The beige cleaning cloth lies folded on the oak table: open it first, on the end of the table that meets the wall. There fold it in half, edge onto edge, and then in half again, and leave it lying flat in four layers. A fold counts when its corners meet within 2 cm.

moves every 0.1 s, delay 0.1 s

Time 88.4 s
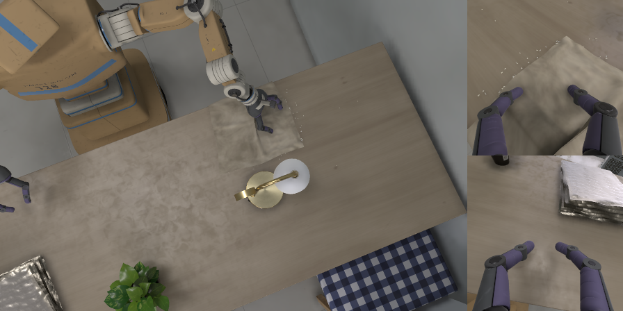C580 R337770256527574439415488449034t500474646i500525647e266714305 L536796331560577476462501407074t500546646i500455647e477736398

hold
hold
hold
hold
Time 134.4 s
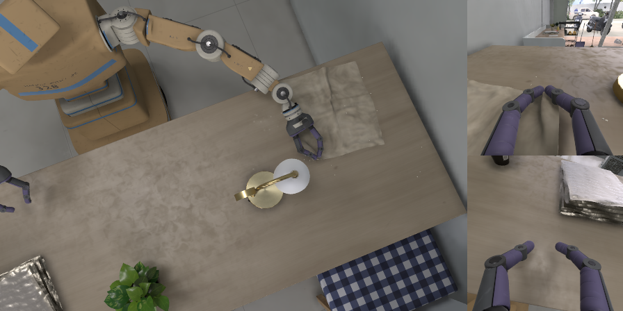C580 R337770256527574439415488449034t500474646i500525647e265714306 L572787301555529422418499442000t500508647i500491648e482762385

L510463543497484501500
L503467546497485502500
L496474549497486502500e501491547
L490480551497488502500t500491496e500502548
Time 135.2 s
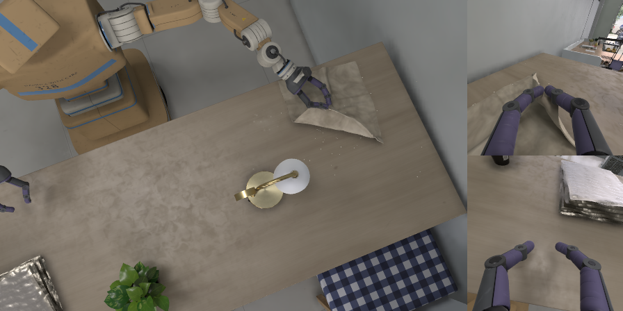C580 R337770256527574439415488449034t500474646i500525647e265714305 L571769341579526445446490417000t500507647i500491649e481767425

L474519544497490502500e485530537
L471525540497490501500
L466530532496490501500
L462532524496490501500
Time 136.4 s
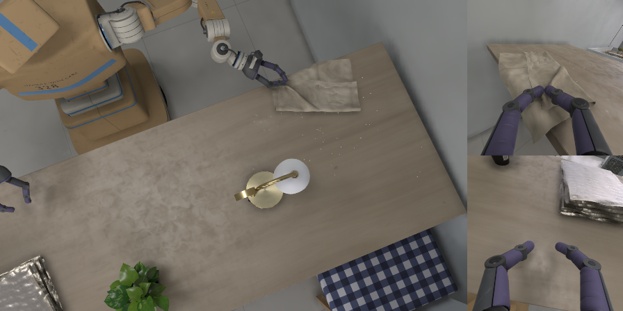C580 R337770256527574439415488449034t500474646i500525647e266714305 L543792364591524466471479407000t500507647i500491649e468785447

hold
hold
hold
hold
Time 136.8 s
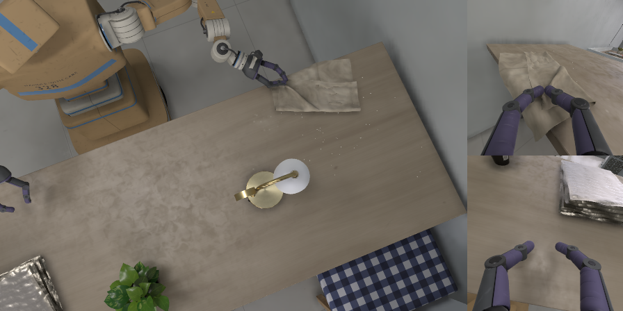C580 R337770256527574439415488449034t500474646i500525647e265714305 L543792364591524466470479407000t500507647i500491649e468785447

hold
hold
hold
hold
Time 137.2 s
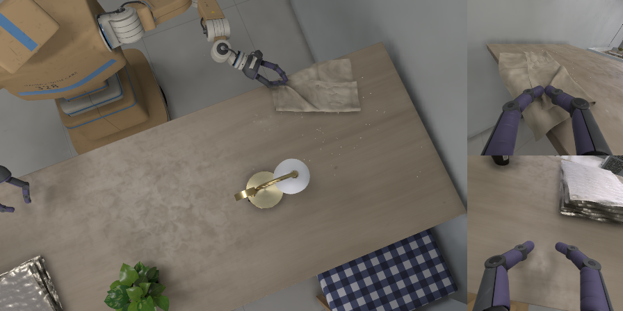C580 R337770256527574439415488449034t500474646i500525647e265714305 L543792364591524466470479407000t500507647i500491649e468785447

hold
hold
hold
hold
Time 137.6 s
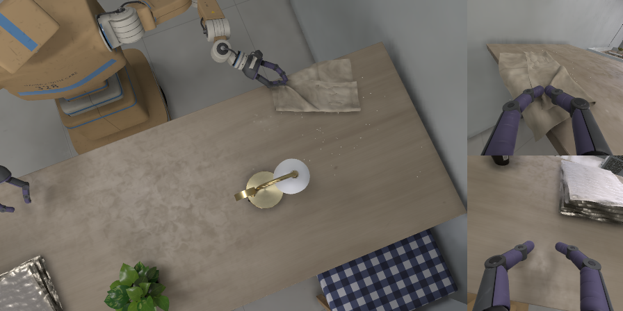C580 R337770256527574439415488449034t500474646i500525647e265714305 L543792364591524466470479407000t500507647i500491649e468785447

hold
hold
hold
hold
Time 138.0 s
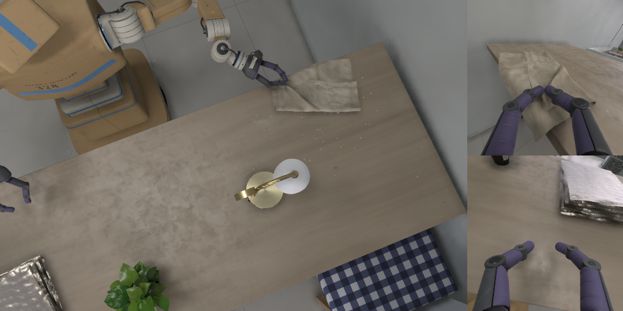C580 R337770256527574439415488449034t500474646i500525647e265714305 L543792364591524466470479407000t500507647i500491649e468785447

hold
hold
hold
hold
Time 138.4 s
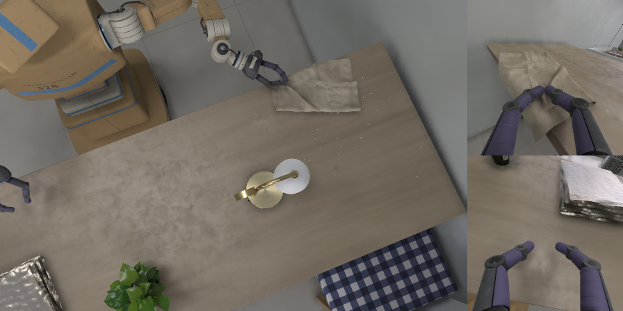C580 R337770256527574439415488449034t500474646i500525647e265714305 L543792364591524466470479407000t500507647i500491649e468785447

hold
hold
hold
hold
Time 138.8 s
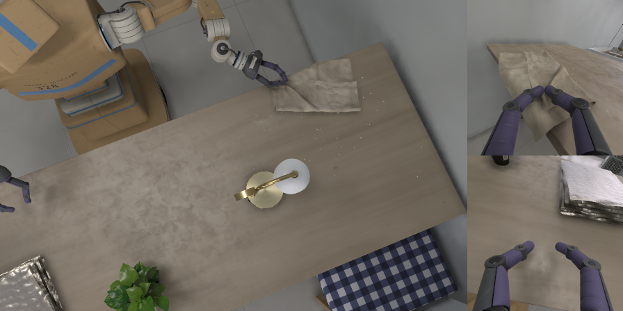C580 R337770256527574439415488449034t500474646i500525647e265714305 L543792364591524466470479407000t500507647i500491649e468785447

hold
hold
hold
hold
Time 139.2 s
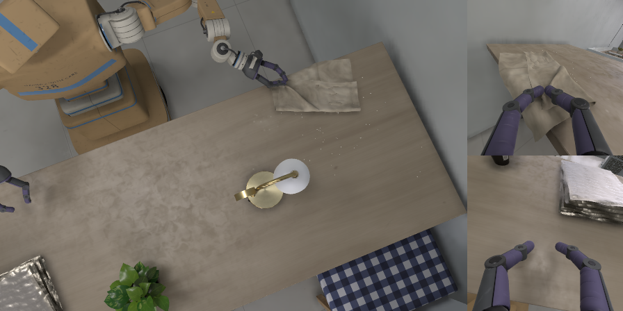C580 R337770256527574439415488449034t500474646i500525647e265714305 L543792364591524466470479407000t500507647i500491649e468785447

hold
hold
hold
hold
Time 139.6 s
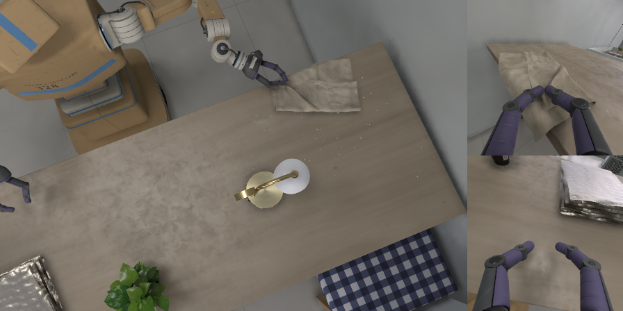C580 R337770256527574439415488449034t500474646i500525647e265714305 L543792364591524466470479407000t500507647i500491649e468785447

hold
hold
hold
hold
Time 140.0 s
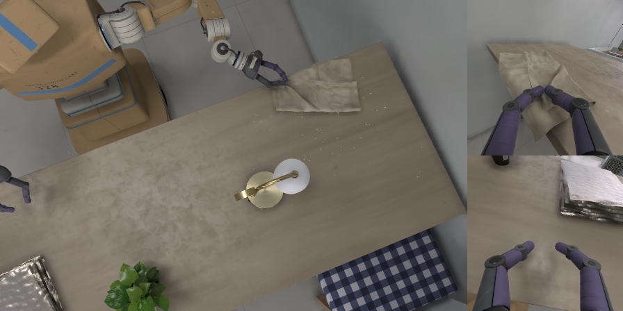C580 R337770256527574439415488449034t500474646i500525647e265714305 L543792364591524466470479407000t500507647i500491649e468785447

hold
hold
hold
hold
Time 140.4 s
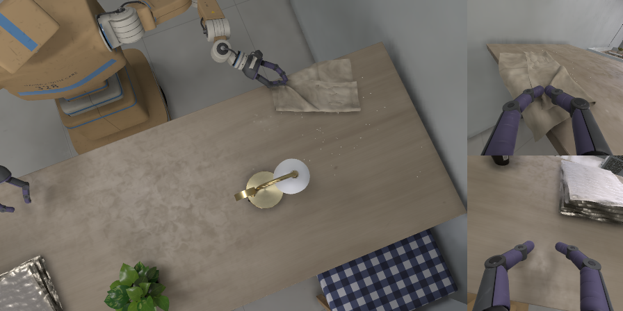C580 R337770256527574439415488449034t500474646i500525647e265714305 L543792364591524466470479407000t500507647i500491649e468785447

hold
hold
hold
hold
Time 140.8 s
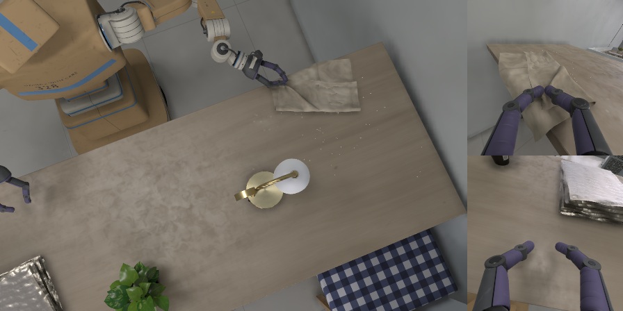C580 R337770256527574439415488449034t500474646i500525647e265714305 L543792364591524466470479407000t500507647i500491649e468785447

hold
hold
hold
hold
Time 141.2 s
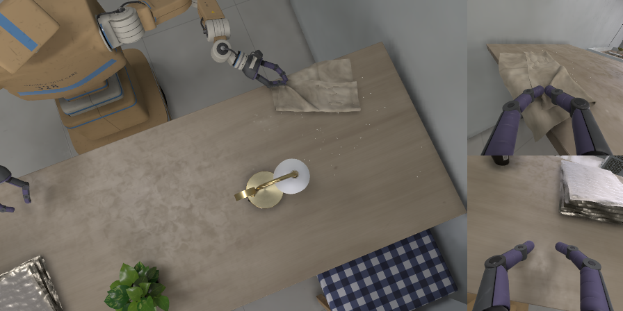C580 R337770256527574439415488449034t500474646i500525647e265714305 L543792364591524466470479407000t500507647i500491649e468785447

hold
hold
hold
hold
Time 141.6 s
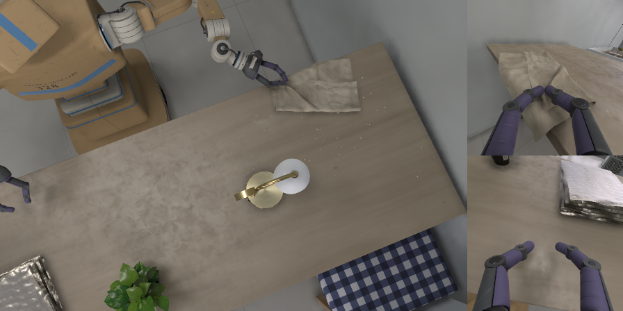C580 R337770256527574439415488449034t500474646i500525647e265714305 L543792364591524466470479407000t500507647i500491649e468785447

hold
hold
hold
hold
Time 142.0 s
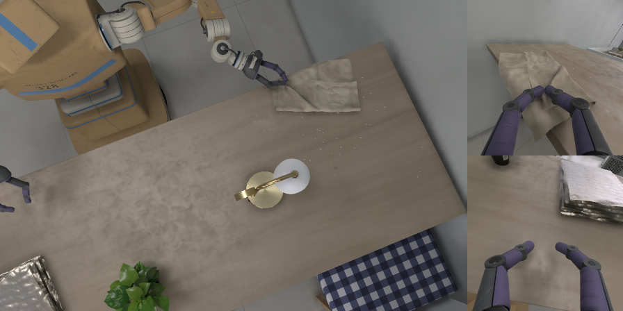C580 R337770256527574439415488449034t500474646i500525647e265714305 L543792364591524466470479407000t500507647i500491649e468785447

hold
hold
hold
hold
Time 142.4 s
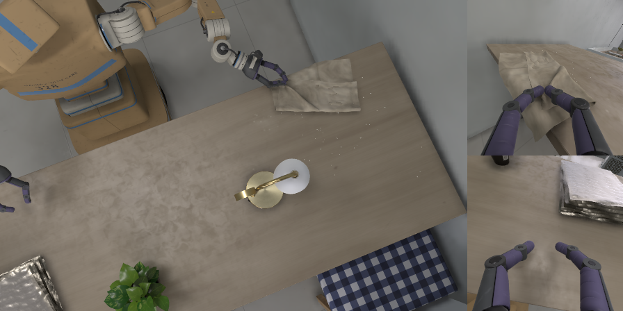C580 R337770256527574439415488449034t500474646i500525647e265714305 L543792364591524466470479407000t500507647i500491649e468785447

hold
hold
hold
hold
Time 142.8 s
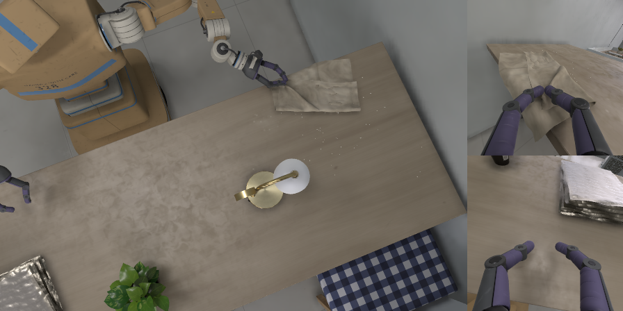C580 R337770256527574439415488449034t500474646i500525647e265714305 L543792364591524466470479407000t500507647i500491649e468785447

hold
hold
hold
hold
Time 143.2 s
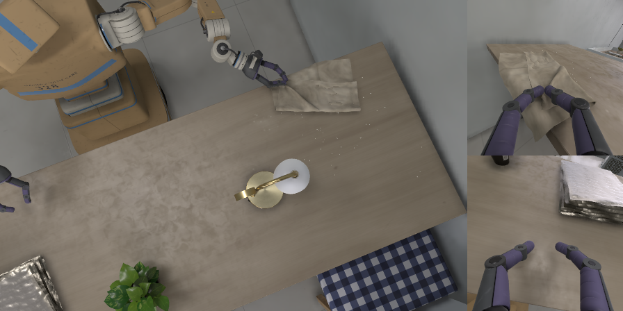C580 R337770256527574439415488449034t500474646i500525647e265714305 L543792364591524466470479407000t500507647i500491649e468785447

hold
hold
hold
hold
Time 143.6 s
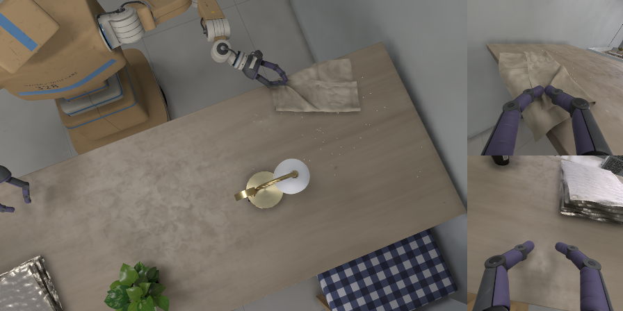C580 R337770256527574439415488449034t500474646i500525647e265714305 L543792364591524466470479407000t500507647i500491649e468785447

hold
hold
hold
hold
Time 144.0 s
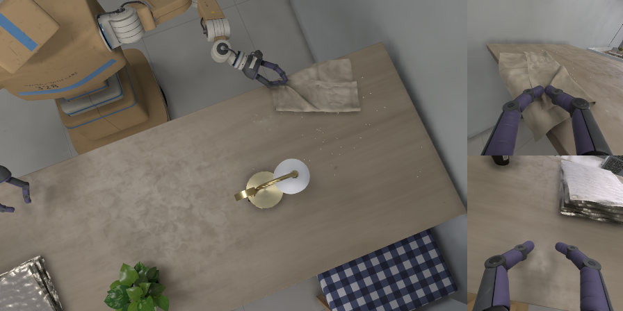C580 R337770256527574439415488449034t500474646i500525647e265714305 L543792364591524466470479407000t500507647i500491649e468785447

hold
hold
hold
L499498499
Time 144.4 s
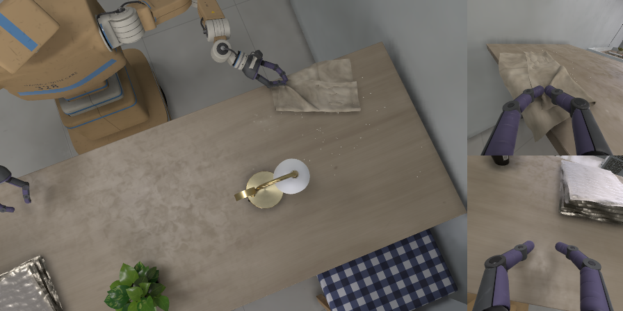C580 R337770256527574439415488449034t500474646i500525647e265714305 L543792364591524466470479407000t500507647i500491649e468785447

L500500495500500502500
L500503491500500504500
L500503490500500505500
L500503491500500505500
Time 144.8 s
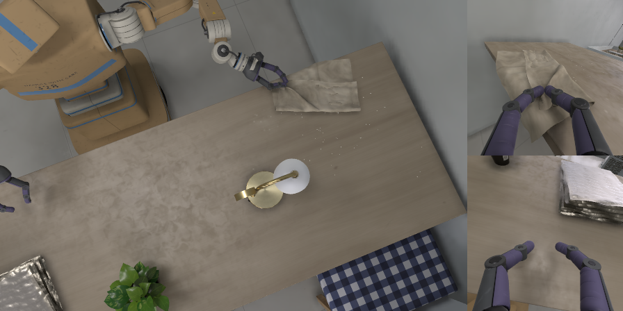C580 R337770256527574439415488449034t500474646i500525647e266714305 L543794362590527466471478407000t500507647i500491649e471783443

L501502495
L501501496499500503500
L501500490498500506500
L502499481496499509500
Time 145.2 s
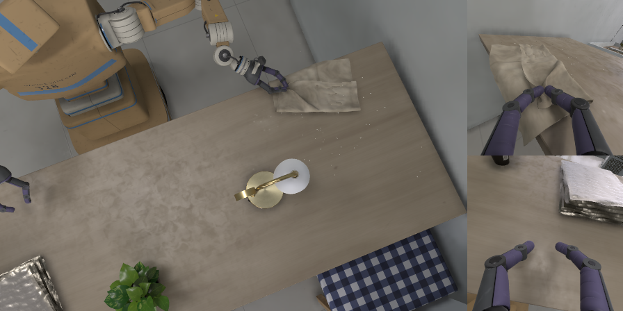C580 R337770256527574439415488449034t500474646i500525647e265714305 L544795359588532466472476407000t500507647i500491649e474780440

L503499476495498511500
L503499475495498511500
L502500476495499512500
L501500476495499512500
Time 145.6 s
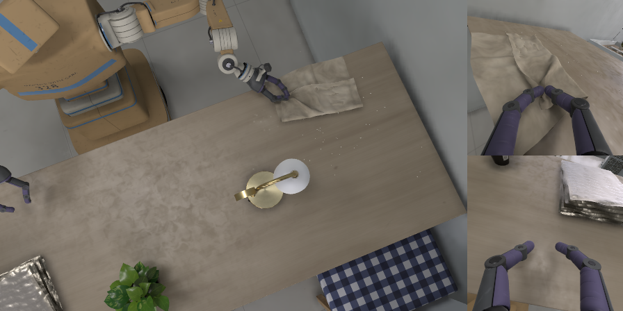C580 R337770256527574439415488449034t500474646i500525647e266714305 L545795349584542465478466409000t500507647i500491649e480770428

L499500476494498513500
L498500474494497514500
L495500474494498515500
L493500474494498515500
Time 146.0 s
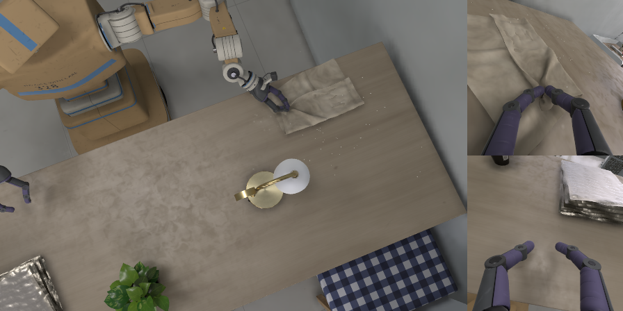C580 R337770256527574439415488449034t500474646i500525647e266714305 L545795338576553463488455412000t500507647i500491648e483762417

L490499477494498514500i500513494
L486499478494498513500
L482498479494499512500
L479496481495499511500
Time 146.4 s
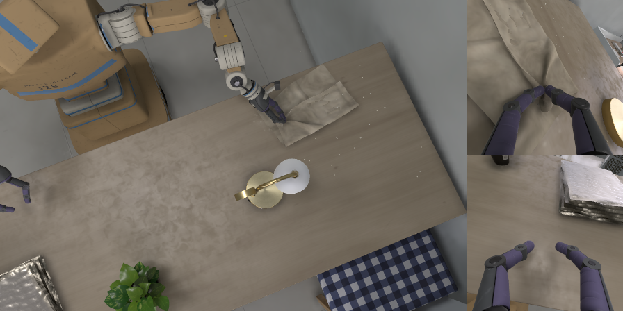C580 R337770256527574439415488449034t500474646i500525647e266714305 L540794328566563460500446416000t500508647i500492648e484756408

L478495482495499511500
L477494483495499511500
L477493483494500511500
L479493485495500510500
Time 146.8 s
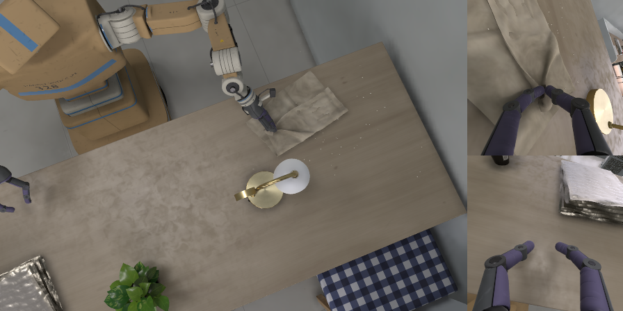C580 R337770256527574439415488449034t500474646i500525647e265714305 L530793320555570455512440421000t500507647i500492648e483753403

L486495491497500506500
hold
hold
hold
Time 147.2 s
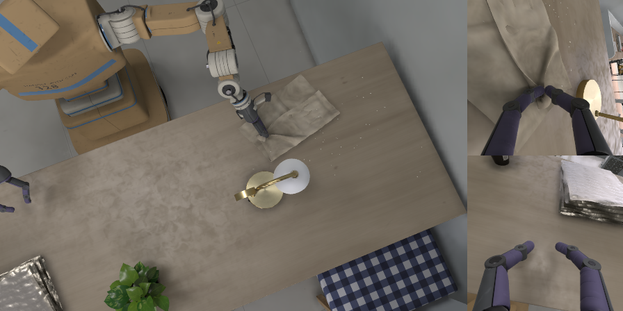C580 R337770256527574439415488449034t500474646i500525647e265714306 L527792317552572453515439422000t500507647i500491648e483752401

hold
hold
hold
hold
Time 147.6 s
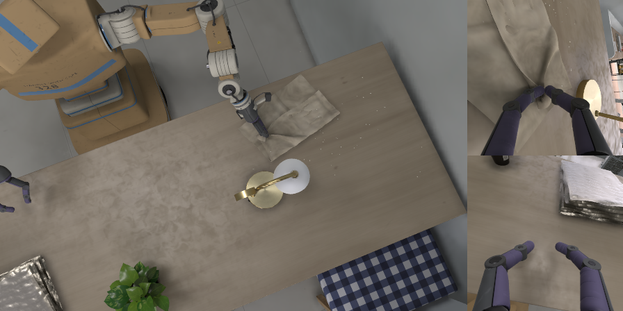C580 R337770256527574439415488449034t500474646i500525647e265714305 L527792317551572453515439422000t500507647i500491648e483752401

hold
hold
hold
hold
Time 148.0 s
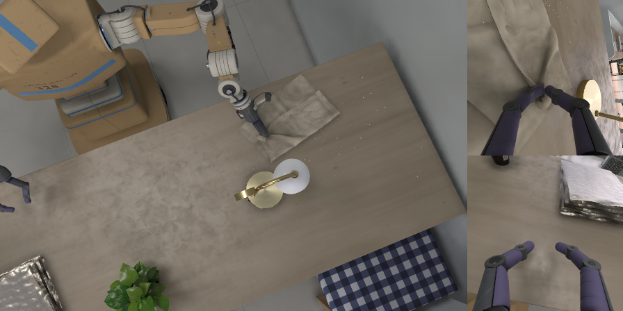C580 R337770256527574439415488449034t500474646i500525647e265714305 L527792317551572453515439422000t500507647i500491648e483752401

hold
hold
hold
hold
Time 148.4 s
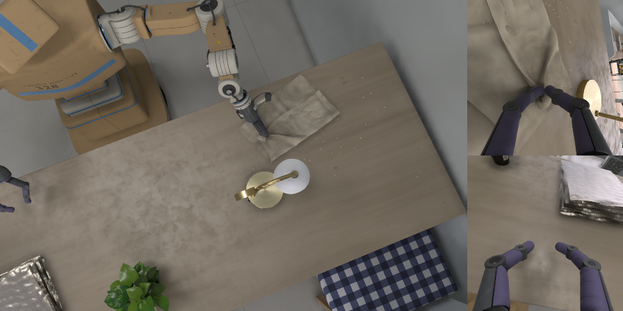C580 R337770256527574439415488449034t500474646i500525647e265714305 L527792317551572453515439422000t500507647i500491648e483752401

hold
hold
hold
hold
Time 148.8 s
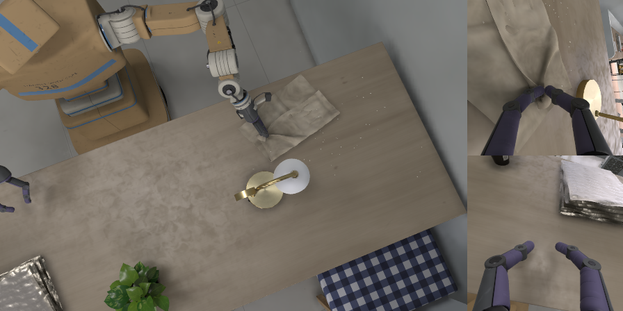C580 R337770256527574439415488449034t500474646i500525647e265714305 L527792317551572453515439422000t500507647i500491648e483752401

hold
L486498497499500503500
L474498492498500505500
L468497490498501506500
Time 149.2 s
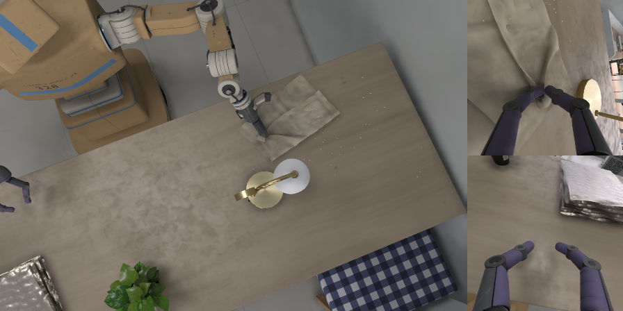C580 R337770256527574439415488449034t500474646i500525647e265714305 L524792316550573452517438423000t500507647i500491648e483751400

L467498490499501507500e496487492
L467498490498501507500e495483493
L468497490498501506500
L467497489499501507500
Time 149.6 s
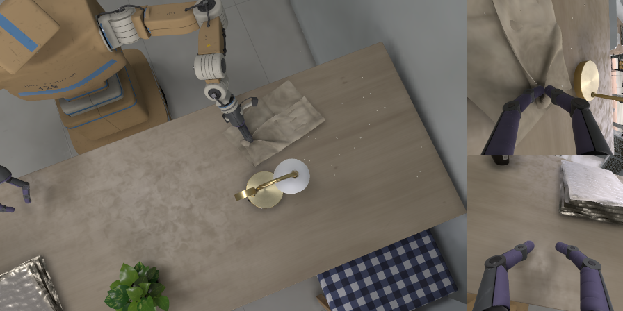C580 R337770256527574439415488449034t500474646i500525647e265713306 L510792312543575450521438425000t500507647i500491648e481746398

L466498488499501507500e495488488
L465498487499501507500e494487488
L465497487499501508500e494488487
L465498486499501508500
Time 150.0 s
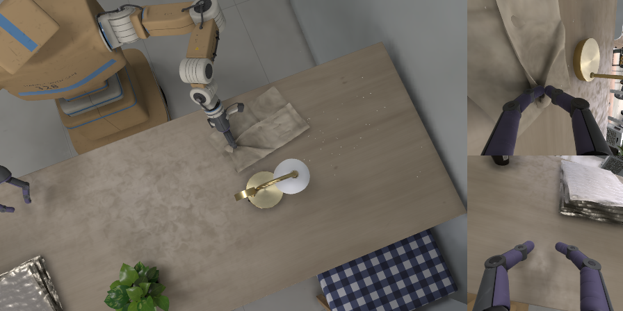C580 R337770256527574439415488449034t500474646i500525647e266714305 L496792306535578448526439425000t500507647i500491648e479742394

L465497485499501508500
L465498485499501508500
L465498484499502507500
L466498484499502506500
